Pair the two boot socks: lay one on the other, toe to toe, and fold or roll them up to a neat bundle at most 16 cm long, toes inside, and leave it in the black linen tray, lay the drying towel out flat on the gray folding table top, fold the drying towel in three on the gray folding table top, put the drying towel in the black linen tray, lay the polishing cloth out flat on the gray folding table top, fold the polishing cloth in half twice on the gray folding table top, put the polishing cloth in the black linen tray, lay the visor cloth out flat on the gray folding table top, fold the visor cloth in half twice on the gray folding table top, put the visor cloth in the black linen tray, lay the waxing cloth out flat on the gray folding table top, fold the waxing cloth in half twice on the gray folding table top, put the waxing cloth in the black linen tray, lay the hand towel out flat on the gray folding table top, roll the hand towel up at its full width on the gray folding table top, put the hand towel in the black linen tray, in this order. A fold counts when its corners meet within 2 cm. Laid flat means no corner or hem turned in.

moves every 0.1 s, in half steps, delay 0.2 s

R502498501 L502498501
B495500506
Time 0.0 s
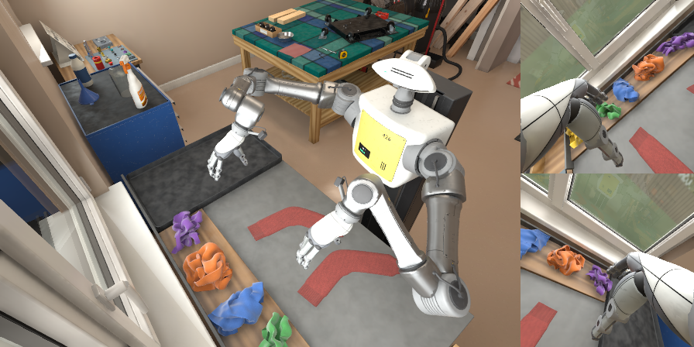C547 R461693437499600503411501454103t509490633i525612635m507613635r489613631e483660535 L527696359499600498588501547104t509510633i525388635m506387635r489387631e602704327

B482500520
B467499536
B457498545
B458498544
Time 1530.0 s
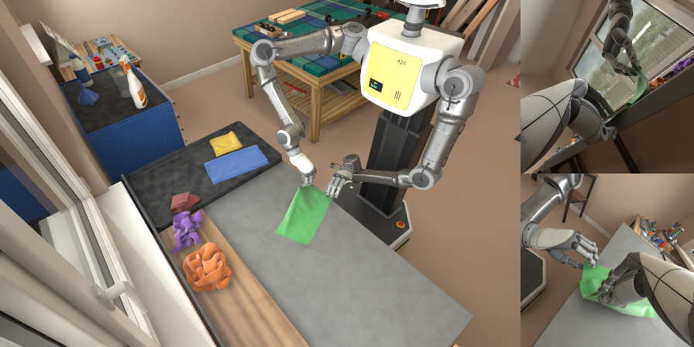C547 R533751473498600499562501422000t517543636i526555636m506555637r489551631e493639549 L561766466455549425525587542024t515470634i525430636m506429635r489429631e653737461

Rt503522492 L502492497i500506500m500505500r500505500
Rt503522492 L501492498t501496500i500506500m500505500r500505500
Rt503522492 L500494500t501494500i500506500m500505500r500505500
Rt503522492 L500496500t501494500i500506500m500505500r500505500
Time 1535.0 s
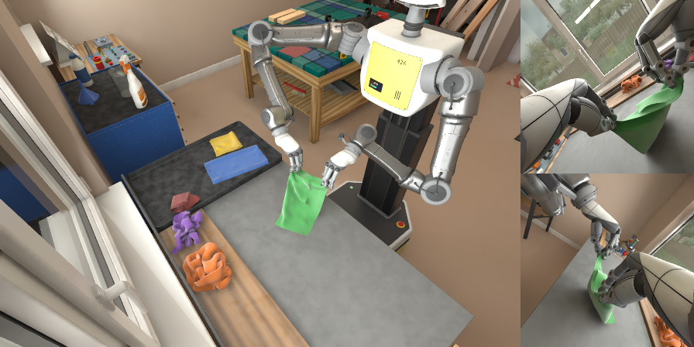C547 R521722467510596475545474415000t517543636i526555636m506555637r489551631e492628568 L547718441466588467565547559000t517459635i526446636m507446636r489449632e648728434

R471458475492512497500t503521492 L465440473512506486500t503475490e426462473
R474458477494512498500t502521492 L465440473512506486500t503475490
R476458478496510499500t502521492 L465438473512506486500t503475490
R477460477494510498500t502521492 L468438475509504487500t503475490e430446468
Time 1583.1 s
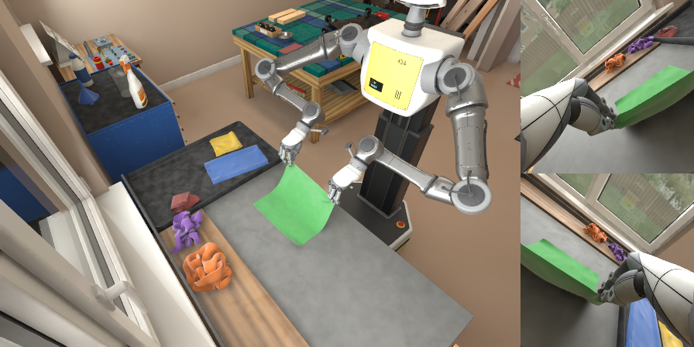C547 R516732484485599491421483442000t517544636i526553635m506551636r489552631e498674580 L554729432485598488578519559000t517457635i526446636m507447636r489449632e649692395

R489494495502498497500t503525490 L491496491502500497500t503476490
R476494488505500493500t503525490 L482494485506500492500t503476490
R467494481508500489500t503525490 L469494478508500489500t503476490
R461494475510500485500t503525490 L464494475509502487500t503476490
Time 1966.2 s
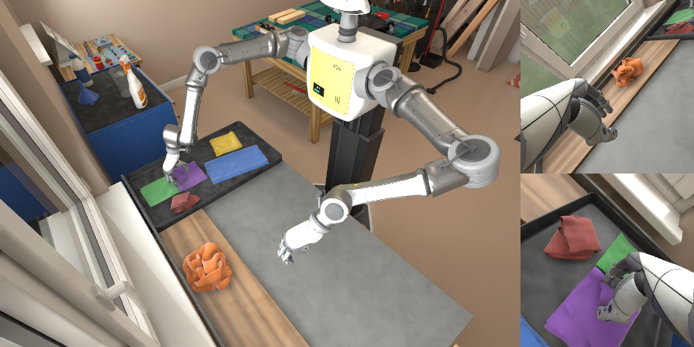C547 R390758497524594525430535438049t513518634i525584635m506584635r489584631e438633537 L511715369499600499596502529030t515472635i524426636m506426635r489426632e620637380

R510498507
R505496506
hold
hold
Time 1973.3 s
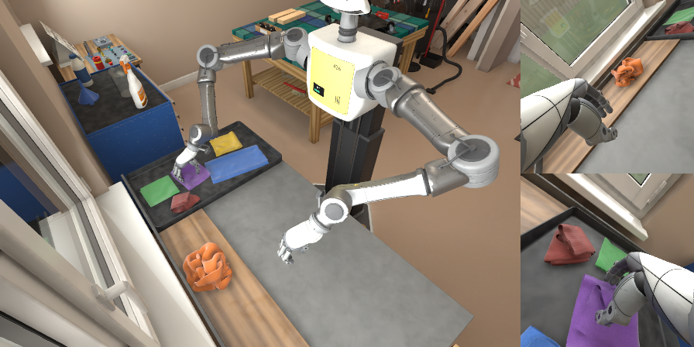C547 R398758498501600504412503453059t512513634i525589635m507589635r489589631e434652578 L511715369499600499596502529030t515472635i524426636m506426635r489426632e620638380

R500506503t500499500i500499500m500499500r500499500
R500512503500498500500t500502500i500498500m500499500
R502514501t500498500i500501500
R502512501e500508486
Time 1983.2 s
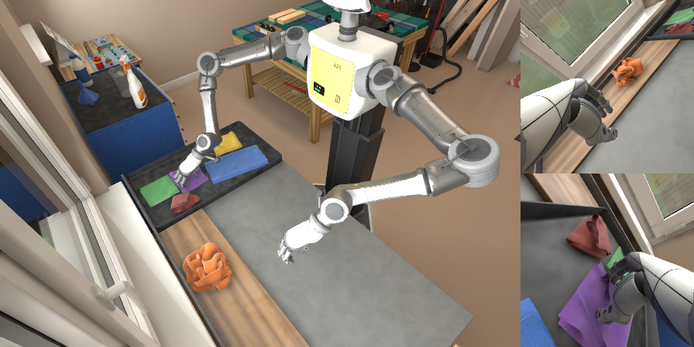C547 R396763495474594522429497430061t513515634i525595636m506591636r489590631e434655568 L512715369498600499596502529030t515472635i524426636m506426635r489426632e620637380

hold
Rt499500500r500498500
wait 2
R501502506t499498500i501500500m500502500r500502501
R504502508t498488501i500508501m500510500r500512501
R506502509t496478500i500512501m500520500r500523501
R508502510t496477499i500514500m500521500r500521499
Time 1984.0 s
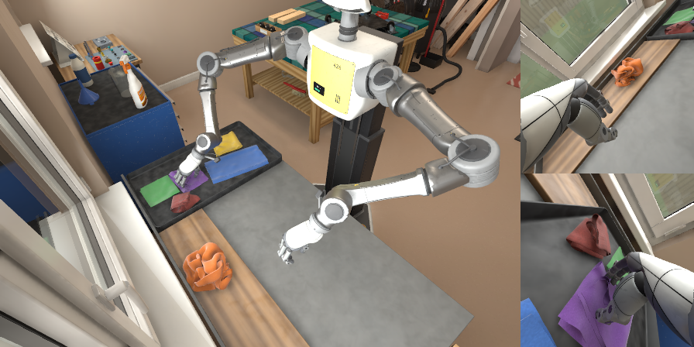C547 R396763495474594522429497430060t513515634i525594636m506589636r489586631e434655568 L512715369499600499596502529030t515472635i524426636m506426635r489426632e620637380

R508502510t497481496i500511498r500514499
R508502510t498488496i501511496r500507499
R507500507i501508497
R507500507t500500501i501508497
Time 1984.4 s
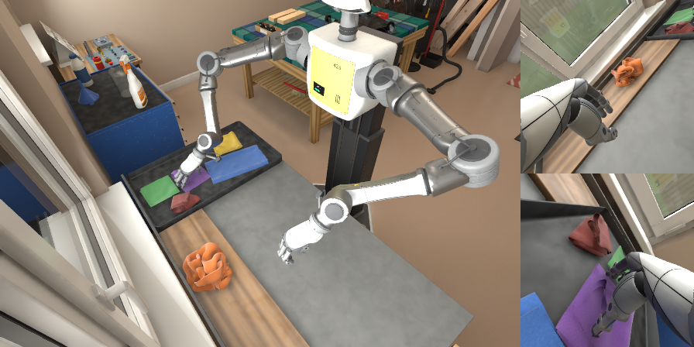C547 R398764497474594522429497430103t509491633i524609636m506611636r489609632e434655569 L511715369499600499596502529030t515472635i524426636m506426635r489426632e620637380

R507500507t500504502
R507500507i500502500
R505502506t500503501i500499500
R504504505
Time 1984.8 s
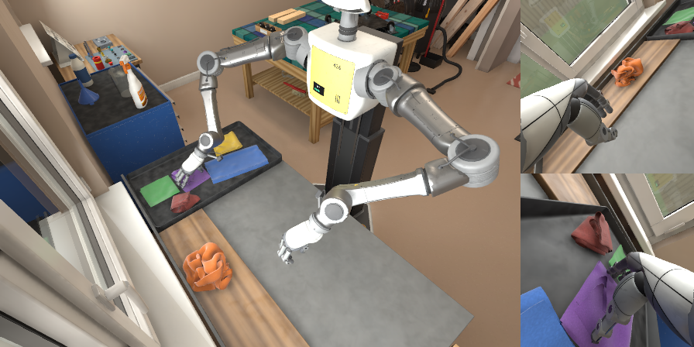C547 R399764498474594522429497430103t508487632i525614634m506612636r489613631e434655571 L511715369499600499596502529030t515472635i524426636m506426635r489426632e620637380

Rt500502501
Ri500499501
hold
Ri500498501
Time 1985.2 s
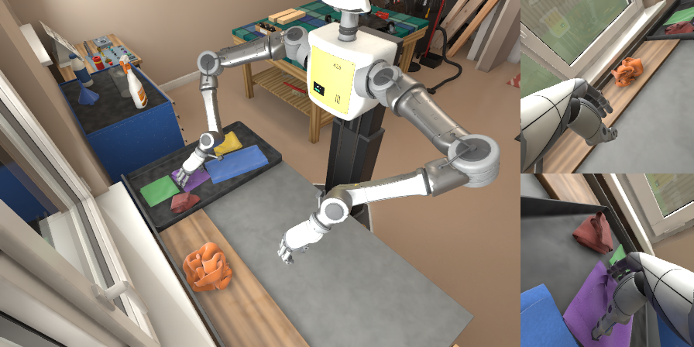C547 R400764499474594522429497430103t509490633i525613634m506612636r489613631e434655571 L512715369499600499596502529030t515472635i524426636m506426635r489426632e620637380

hold
R500500503
R500492503
R500484503
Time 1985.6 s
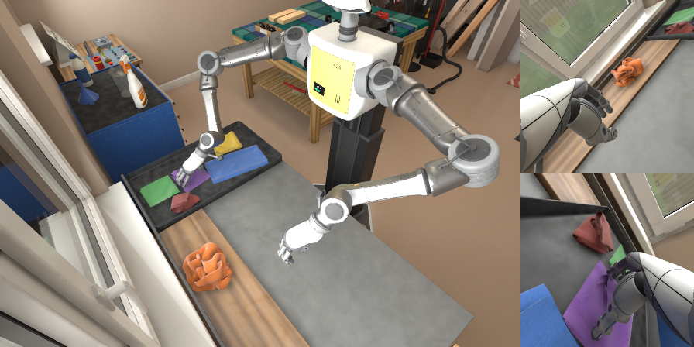C547 R400764499474594522429497430103t509490633i525613635m506612636r489613631e434655571 L512715369499600499596502529030t515472635i524426636m506426635r489426632e620637380

R500480503
R500478503t500499500
R502476501i500501500
R502482501
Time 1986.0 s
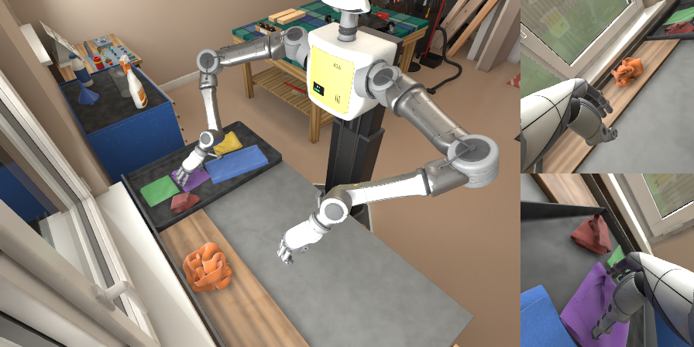C547 R400762499474594522429497430103t509491633i525612635m506612636r489613631e434653572 L511715369499600499596502529030t515472635i524426636m506426635r489426632e620637380

R500492503
R500498503
hold
hold
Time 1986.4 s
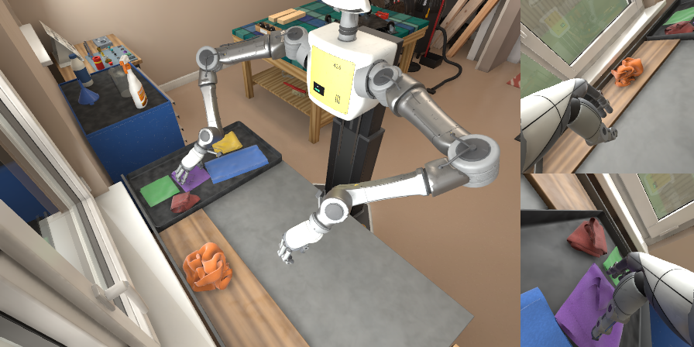C547 R400759499474594522429497430103t509490633i525611635m506612636r489613631e434651573 L511715369499600499596502529030t515472635i524426636m506426635r489426632e620637380

R499492504499500494500t501506501i500498500m500497500r500497500
R495484507499498487500t501509501i500495500m500493500r500493500
R493476510499498480500t502511501i500492500m500490500r500490500
R492470511498498474500t502510500i500495499m500489500r500489500
R491468513498498472500t502510500m500489500r500490500e496444492
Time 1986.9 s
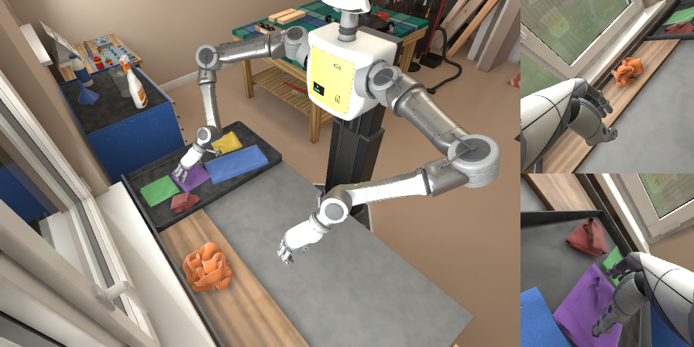C547 R399757499478595522429500430096t510495634i524606637m506609636r489610631e434649574 L511715369499600499596502529030t515472635i524426636m506426635r489426632e620637380

R491466513498498472500t502509500i500496499m500489500r500490500
R489466512498498472500t502510500i500493500m500489500r500489500e499444480 Le494506498
R489468512500498473500t502510500i500490500m500489500r500489500e500450476
R493474510499498477500t502509500i501490500m500489500r500489500
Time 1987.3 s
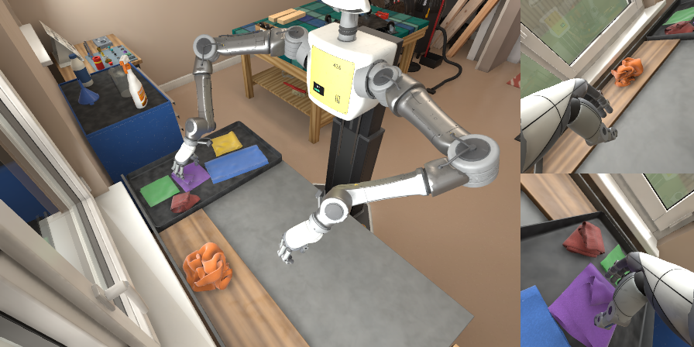C547 R398751502497598520432513428073t512508634i524600636m506595636r489596631e433638574 L511715369499600499596502529030t515472635i524426636m506426635r489426632e620637380

R495480507500500483500t501509500i501491500m500489500r500489500e501466467
R497488505t501509500i500490500m500489500r500489500
Rt501509500i500490500m500489500r500489500
Rt502509500i500489499m500494499r500495500
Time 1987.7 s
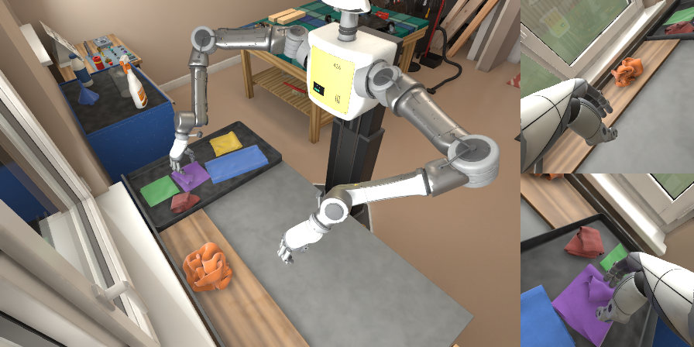C547 R397746503513597520436524427049t513519634i525588636m506581636r489582631e433628570 L511715369499600499596502529030t515472635i524426636m506426635r489426632e620637380

Rt501508500i500489499m500494499r500495500
Rt501503500i500494500m500497500r500496500
Rt500503500i500496500
R503500502t500502499i500499500
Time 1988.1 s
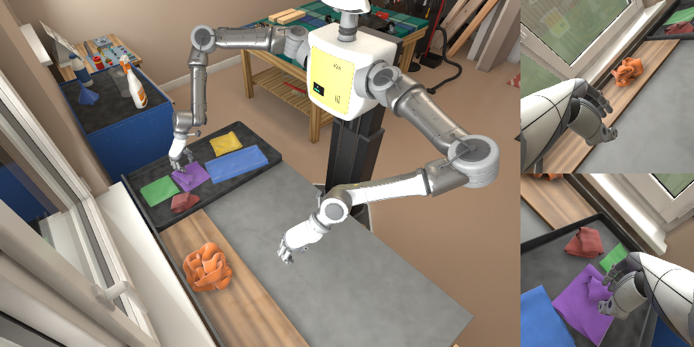C547 R397745503514597520436525428026t515530634i525574635m506571635r489573631e433628570 L511715369499600499596502529030t515472635i524426636m506426635r489426632e620637380

Rt501511497i499494498m500497498
Rt500499500i499500500m500499500
R503498502t500505499i500497499m500498499
Rt500510497i500495499m500497499
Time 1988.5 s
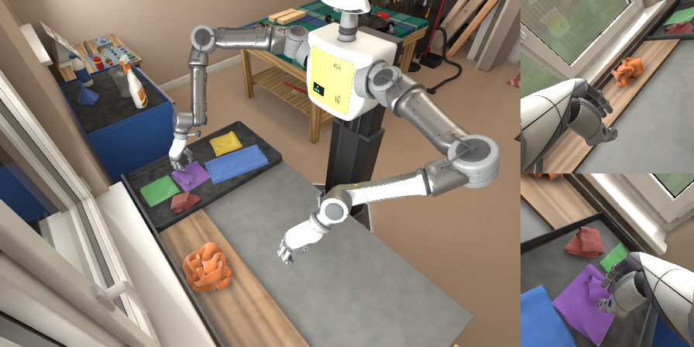C547 R397746503514597520436525428018t516534633i525570635m506568635r489569631e433628570 L511715369499600499596502529030t515472635i524426636m506426635r489426632e620637380

Rt499497501i501501501m500501501
R504500498t498489502i500506501m500507501r500505500
R507502493496502502500t497483502i500511501m500511501r500508500
R511506488495504504500t498486500i500511500m500512500r500511500
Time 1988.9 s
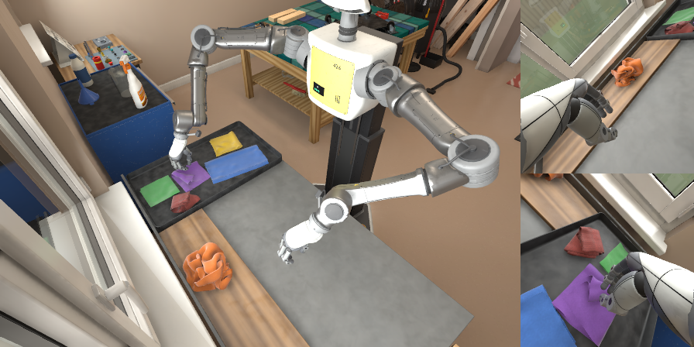C547 R397745503514597520436525428008t517542632i525566634m506566634r489569631e433628570 L511715369499600499596502529030t515472635i524426636m506426635r489426632e620637380

R513510485494508505500t498488500i500511500m500511500r500511500
R513510482493508507500t498489500i500511500m500511500r500511500
R511512484493510507500t498489500i500511500m500511500r500511500
R511512484493510507500t498489500i500511500m500511500r500511500
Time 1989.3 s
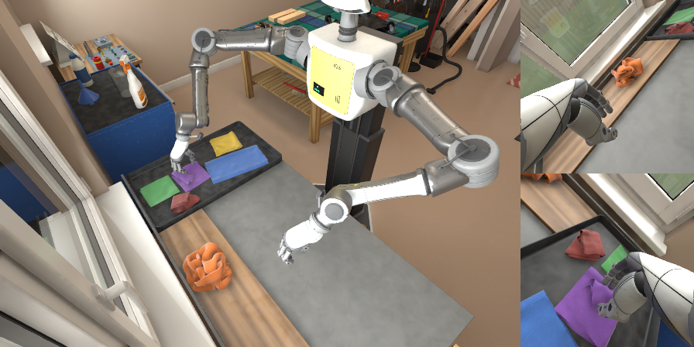C547 R399747500513598517433521429041t514522634i525579635m506580635r489580632e433632572 L511715369499600499596502529030t515472635i524426636m506426635r489426632e620637380

R511514484491508509500t498490500i500510500m500509500r500510500
R511514484491508509500i500506500m500506500
R512516486493508507500
R511518488493508507500
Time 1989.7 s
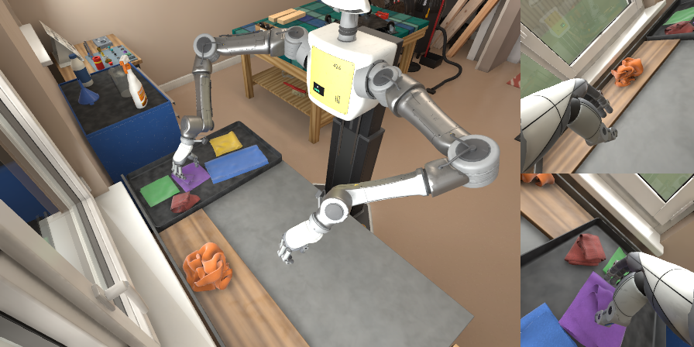C547 R401750496508599512427514433068t512509634i525593635m506593635r489594632e433641576 L511715369499600499596502529030t515472635i524426636m506426635r489426632e620637380

R510518490493508507500
R510518490494506505500
R510520490497504505500
R510524490497504505500
